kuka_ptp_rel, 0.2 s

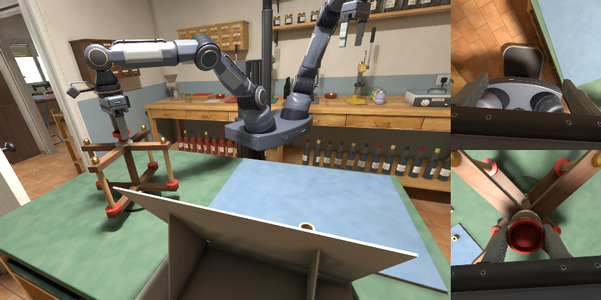R joints 73 34 -43 41 28 91 164, 60 -777 256, 0 0 -100, -100 -10 0, 50. L joints -46 27 2 60 -15 108 45, 378 -8 469, 0 0 -100, 0 -100 0, 110. Torso joints 593. Base. Camera 766 -880 459, -74 53 -42, 61 79 -7

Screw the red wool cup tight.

R: GRIP(65.4)
